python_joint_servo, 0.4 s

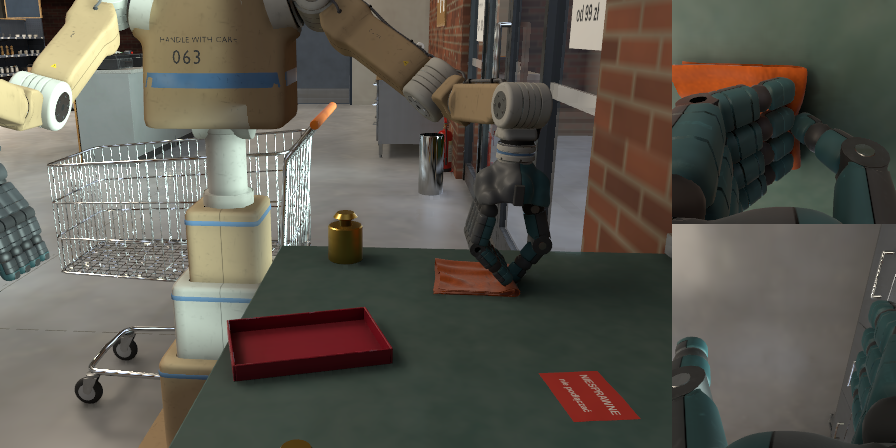R joints 52 14 56 16 -106 -83, 662 -241 77, 0 0 -100, 0 100 0, 156, tips 0 -96 181, 43 93 184, 14 93 184, -14 93 184, -43 93 184. L joints 30 50 55 47 -95 -107, 522 602 29, 0 -5 -100, 1 100 -5, 0, tips 0 21 181, 43 -1 175, 14 -1 175, -14 -1 175, -43 -1 175. Torso joints 578. Camera 1566 424 401, -96 -9 -28, -9 100 -1
right.servo_j([0.905, 0.239, 0.979, 0.271, -1.848, -1.442])
right.gripper.move(0.156)
right.move_thumb(0.000, -0.096, 0.181)
right.move_index(0.043, 0.093, 0.184)
right.move_middle(0.014, 0.093, 0.184)
right.move_ring(-0.014, 0.093, 0.184)
right.move_little(-0.043, 0.093, 0.184)
left.servo_j([0.528, 0.864, 0.958, 0.813, -1.655, -1.874])
left.gripper.move(0.000)
left.move_thumb(0.000, 0.021, 0.181)
left.move_index(0.043, -0.001, 0.175)
left.move_middle(0.014, -0.001, 0.175)
left.move_ring(-0.014, -0.001, 0.175)
left.move_little(-0.043, -0.001, 0.175)
torso.move(0.578)

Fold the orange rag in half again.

left.servo_j([0.529, 0.870, 0.966, 0.822, -1.667, -1.870])
left.move_thumb(0.000, 0.017, 0.181)
left.move_index(0.043, 0.002, 0.174)
left.move_middle(0.014, 0.002, 0.174)
left.move_ring(-0.014, 0.002, 0.174)
left.move_little(-0.043, 0.002, 0.174)
